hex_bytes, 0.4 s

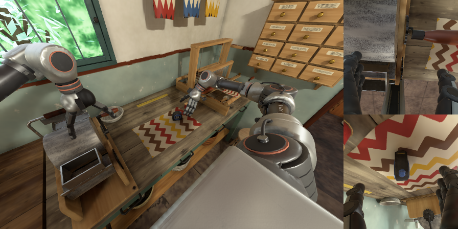R 86 480 622, -55 83 -11, 20 0 -98, 126, tips 0 -75 145, 23 73 147, 0 73 147, -23 73 147. L -310 326 319, 0 100 0, 77 0 64, 126, tips 0 76 145, 23 -74 147, 0 -74 147, -23 -74 147. Base. Head -40 42. Camera 1468, 0 66 75, 100 0 0

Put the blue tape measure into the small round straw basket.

7FC8119E480C7FD81535980089F7FA8007307F88007307F88007307F8800800800800800800000800800800800800800800800800800800800800800800800800
